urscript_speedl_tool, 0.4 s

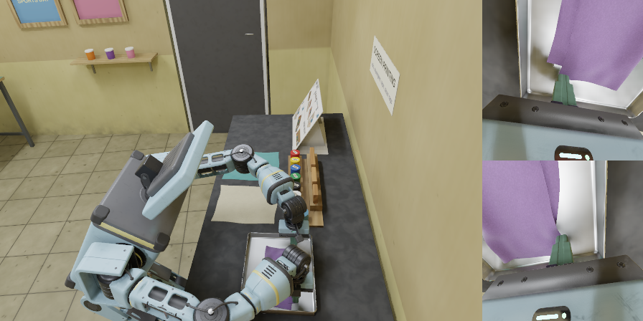R 94 1094 700, 0 100 0, 99 0 -12, 0. L 116 1087 925, 0 100 0, -99 0 12, 0. Base. Camera 1112, -5 58 81, 100 9 0

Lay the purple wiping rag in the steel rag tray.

speedl(in_tool([0.000, 0.000, 0.000, 0.00, 0.00, 0.00]), a=5) # right
rq_move(255) # right
speedl(in_tool([0.045, -0.034, -0.006, 0.00, 0.00, 0.00]), a=5) # left
rq_move(255) # left
set_base([0.000, 0.000, 0.000])
